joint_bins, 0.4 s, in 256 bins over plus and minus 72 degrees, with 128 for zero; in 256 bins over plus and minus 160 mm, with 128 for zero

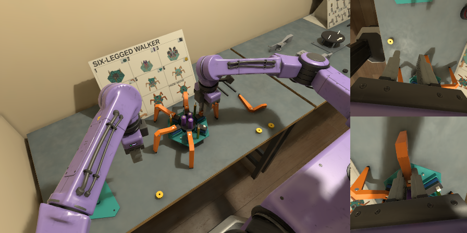R joints 84 23 97 88 -57 -116 14, 519 -44 99, 1 0 -100, -100 1 -1, 15. L joints 126 67 67 115 -35 -115 -18, 441 284 201, 0 0 -100, 98 -20 0, 36. Torso joints 690. Base. Camera 100 361 745, 54 -34 -77, -55 -83 -2

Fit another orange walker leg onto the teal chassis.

128 128 128 127 128 128 128 71 128 128 128 128 128 128 128 99 128 128 128 128
